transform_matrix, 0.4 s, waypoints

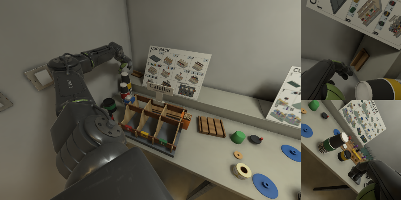R 381 -402 312, 14 -31 -94, 91 42 0, 71, tips 15 4 125, 24 90 126, 6 90 126, -9 40 66, -22 39 60. L 355 805 214, -15 40 -91, -94 -35 0, 78, tips 14 0 124, 23 -93 125, 6 -93 125, -10 -40 66, -22 -39 59. Base. Head 55 42. Camera 68 70 612, 43 61 -67, 82 -57 0
right matrix: -0.395 0.907 0.144 0.381 0.853 0.420 -0.311 -0.402 -0.342 0.000 -0.940 0.312; gripper: 0.071; thumb: 0.015 0.004 0.125; index: 0.024 0.090 0.126; middle: 0.006 0.090 0.126; ring: -0.009 0.040 0.066; little: -0.022 0.039 0.060
left matrix: 0.318 -0.936 -0.149 0.355 -0.848 -0.351 0.398 0.805 -0.425 0.000 -0.905 0.214; gripper: 0.078; thumb: 0.014 0.000 0.124; index: 0.023 -0.093 0.125; middle: 0.006 -0.093 0.125; ring: -0.010 -0.040 0.066; little: -0.022 -0.039 0.059
base: 0.000 0.000 0.000
head: 0.959 0.735

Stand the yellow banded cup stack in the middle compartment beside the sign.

right matrix: -0.395 0.908 0.144 0.381 0.853 0.420 -0.310 -0.402 -0.341 0.001 -0.940 0.312; gripper: 0.072; thumb: 0.015 0.003 0.125; little: -0.021 0.039 0.060
left matrix: 0.318 -0.937 -0.148 0.353 -0.848 -0.351 0.397 0.804 -0.424 0.000 -0.906 0.170; thumb: 0.015 -0.001 0.124; middle: 0.006 -0.093 0.126; little: -0.021 -0.039 0.059
